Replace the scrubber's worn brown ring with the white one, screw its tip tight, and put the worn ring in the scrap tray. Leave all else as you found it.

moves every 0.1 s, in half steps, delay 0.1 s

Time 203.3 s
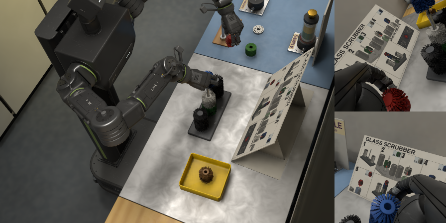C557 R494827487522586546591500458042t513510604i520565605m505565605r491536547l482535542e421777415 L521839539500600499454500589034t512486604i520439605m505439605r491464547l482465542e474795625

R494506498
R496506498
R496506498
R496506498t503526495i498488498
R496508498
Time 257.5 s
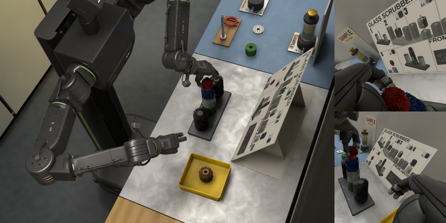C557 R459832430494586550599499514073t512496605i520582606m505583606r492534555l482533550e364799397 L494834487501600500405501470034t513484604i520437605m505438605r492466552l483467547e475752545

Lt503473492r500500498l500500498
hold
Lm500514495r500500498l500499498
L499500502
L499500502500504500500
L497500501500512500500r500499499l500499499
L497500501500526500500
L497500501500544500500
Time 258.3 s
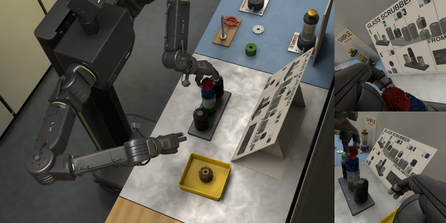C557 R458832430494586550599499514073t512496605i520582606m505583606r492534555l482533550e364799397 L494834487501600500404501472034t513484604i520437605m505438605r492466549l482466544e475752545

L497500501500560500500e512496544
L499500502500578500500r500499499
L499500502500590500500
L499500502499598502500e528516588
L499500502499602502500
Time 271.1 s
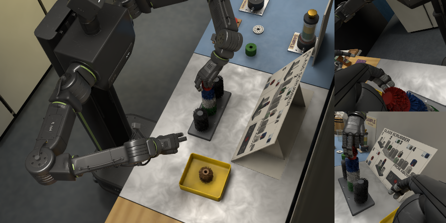C557 R459832430494586550599499514073t512496605i520582606m505583606r492534555l482533550e364798397 L494834486500600500583500556050t513492605i520430605m506429606r491467555l482467549e499790569

L498498504500438500500
L498498504500416500500e486468555
L498498504500396500500
L497498503498382499500e466422549
L497496503498376499500
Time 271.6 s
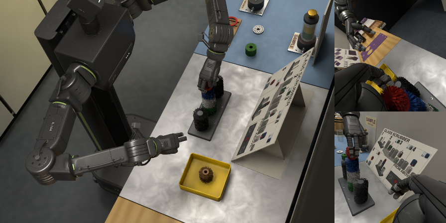C557 R459832430494586550599499514073t512496605i520582606m505583606r492534555l482533550e364799397 L495835487500600501545499589050t513492605i520430605m506429606r491466555l482467550e497784578

L495496502496374500500e439366496
L495496502496374500500e433364468
L495498502498376499500e453406458
L497496503498374499500
L502496501497372497500
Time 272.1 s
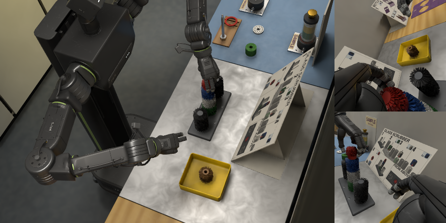C557 R458832430494586550599499514073t512496605i520582606m505583606r492534555l482533550e364798397 L494835487499600501461498592050t513492605i520430605m506429606r491466555l482467550e487762578

L504496500498370495500
L503496499498368495500
L500496500500368496500e471470384
L497496501502376496500e464474385
L498498504502388496500e460478394
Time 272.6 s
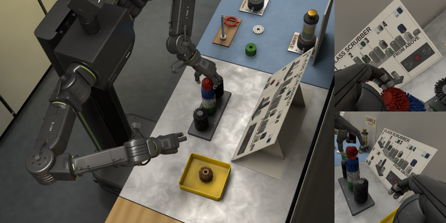C557 R459832430494586550599499514073t512496605i520582606m505583606r492534555l482533550e364799397 L494835487499600499404499527050t513492605i520430605m506429606r491466555l482467550e482754562

L498498504502408496500
L498498504501428498500
L497498503503452499500
L497498503503472499500
hold
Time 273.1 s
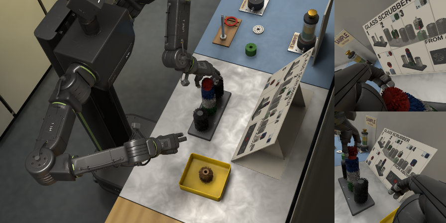C557 R458832430494586550599499514073t512496605i520582606m505583606r492534555l482533550e364799397 L494834487500600500404500473050t513492605i520430605m506429606r491466555l482467550e476752547

L498498504500496500500
L498500504
hold
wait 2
Lt500495500i500505500m500505499
hold
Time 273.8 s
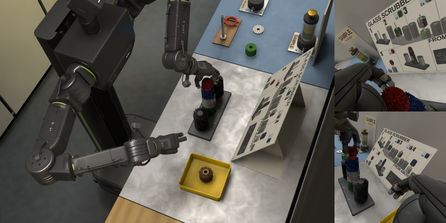C557 R459832430494586550599499514073t512496605i520582606m505583606r492534555l482533550e364799397 L494834487500600500405500470050t513492605i520430605m506429606r491466555l482467550e476752545

Li500505500m500505500
Lt500496500i500505500m500505500
Lt500496500i500505500m500505500
Lt500496500i499500500m499500500
Li499502500m500502500
Lt501486497i499507499m500507498r500499499l500500499
Lt502477494i499513497m500513496r500500497l501500498
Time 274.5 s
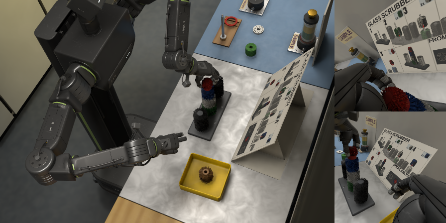C557 R458832430494586550599499514073t512496605i520582606m505583606r492534555l482533550e364799397 L494834487500600500405500470038t513485605i520435606m505435606r491466555l482467550e476752545

Lt502474492i499515496m499514495
Lt502474492i498516496m499515495r500500498l501499498
Li498515497r500500498l501500498
Lm500514496r500500498
L498498504r500500498l500500498
hold
Lr500500498l500500498
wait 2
L498500504500502500500i498515497r500499498l500499499
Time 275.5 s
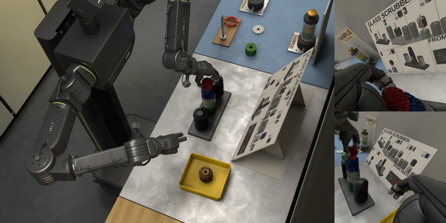C557 R458832430494586550599499514073t512496605i520582606m505583606r492534555l482533550e364799397 L494834487500600500405500470034t513483604i521437605m504437605r492467549l482467544e476752545

L498500504500510500500
L498500504500522500500
L500500504500540500500e504494526
L501500503500556500500
L501500503500574500500
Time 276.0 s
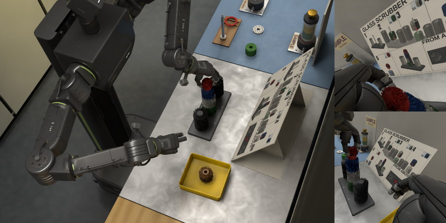C557 R458832430494586550599499514073t512496605i520582606m505583606r492534555l482533550e364799397 L494835487500600500401500483034t514483604i520437605m504437605r492466548l482466543e476752547

L499500502500588500500
L498500504498598499500e527514585
L498500504498602499500
L498500504498604499500
L499500502500604500500t500473492r500499499l500499499e541552593
